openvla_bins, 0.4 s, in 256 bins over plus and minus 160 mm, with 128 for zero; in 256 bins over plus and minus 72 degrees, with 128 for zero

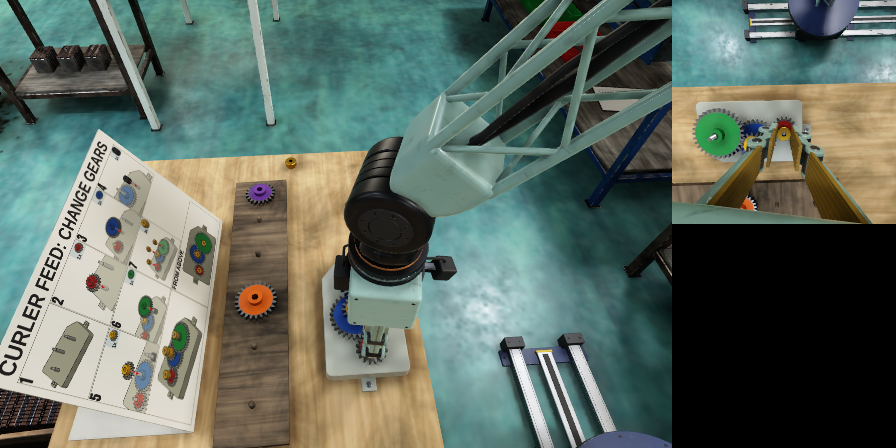R 60 181 676, 0 62 79, -10 78 -61, 25. Base. Camera 719, -1 -62 -78

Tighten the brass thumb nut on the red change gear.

128 128 127 128 128 128 57 128 128 128
